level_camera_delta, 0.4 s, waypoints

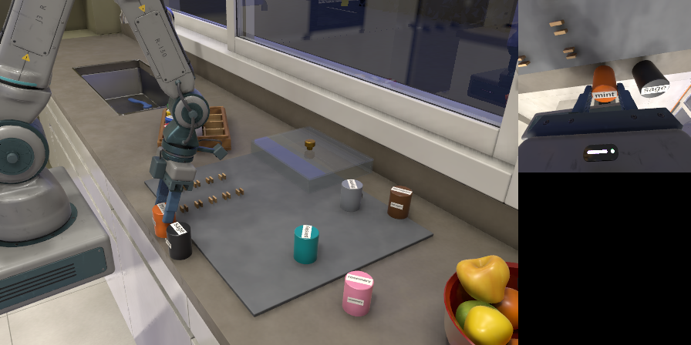R -195 509 805, -27 95 -14, 46 0 -89, 45. Base. Camera 563, 0 46 89, 100 0 0

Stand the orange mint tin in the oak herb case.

R500489500500500500490 B500500500
